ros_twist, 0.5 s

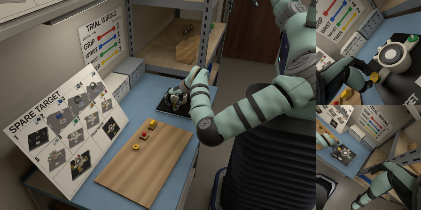R 266 -182 434, -34 7 -94, 92 -19 -34, 81, tips 13 -10 103, 18 89 104, 3 90 105. L 480 51 52, 0 1 -100, -99 10 0, 17, tips 6 -31 101, 20 -61 105, 5 -61 105. Base. Camera 274 894 712, 26 -75 -61, -95 -32 0

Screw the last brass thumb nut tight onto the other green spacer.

right_twist: {linear: {x: 0.000, y: -0.002, z: 0.000}, angular: {x: 0.00, y: 0.00, z: 0.00}}
right_gripper: {position: 0.081}
right_thumb: {thumb_x: 0.000, thumb_y: 0.000, thumb_z: 0.000}
right_index: {index_x: 0.000, index_y: 0.000, index_z: 0.000}
right_middle: {middle_x: 0.000, middle_y: 0.000, middle_z: 0.000}
left_twist: {linear: {x: 0.014, y: 0.045, z: 0.056}, angular: {x: 0.00, y: 0.00, z: -0.01}}
left_gripper: {position: 0.040}
left_thumb: {thumb_x: 0.004, thumb_y: 0.000, thumb_z: 0.001}
left_index: {index_x: 0.000, index_y: 0.000, index_z: 0.000}
left_middle: {middle_x: 0.000, middle_y: 0.000, middle_z: 0.000}
cmd_vel: {linear: {x: 0.000, y: 0.000}, angular: {z: 0.000}}
